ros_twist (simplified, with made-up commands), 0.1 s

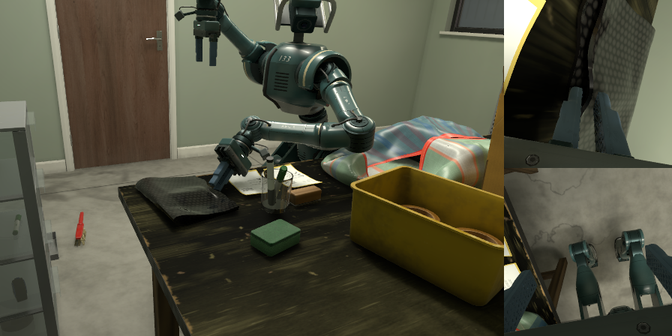R 414 41 314, 0 0 -100, 0 -100 0, 110. L 517 387 27, 71 41 -57, 60 7 80, 14. Camera 905 1284 450, -45 -82 -36, -88 46 5

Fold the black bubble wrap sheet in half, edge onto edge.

right_twist: {linear: {x: 0.000, y: 0.000, z: 0.000}, angular: {x: 0.00, y: 0.00, z: 0.00}}
right_gripper: {position: 0.110}
left_twist: {linear: {x: -0.008, y: 0.000, z: 0.008}, angular: {x: 0.00, y: 0.00, z: 0.00}}
left_gripper: {position: 0.018}
